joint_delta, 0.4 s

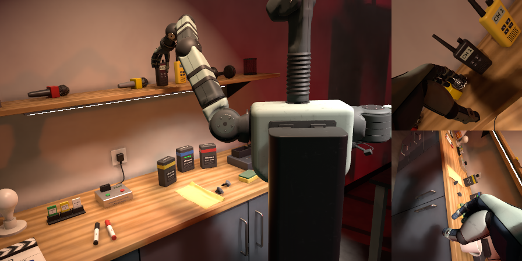R joints 93 74 74 119 36 -20 -134, 406 -188 1018, 21 17 -96, -3 98 17, 13, tips 13 22 105, 13 57 105, 5 37 62, -8 34 55. L joints 159 28 17 49 71 -23 -44, 514 535 1446, 15 18 -97, -67 -71 -23, 72, tips 13 3 104, 18 -82 105, 3 -81 106, -11 -82 103. Torso joints 845. Camera -874 138 1514, 95 18 -25, 17 -98 -6

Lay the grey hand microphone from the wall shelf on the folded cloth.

R533567486455553452475501t500500500i500500500m500500500r500500500 L317471242195352231551500t500500500i500500500m500500500r500500500
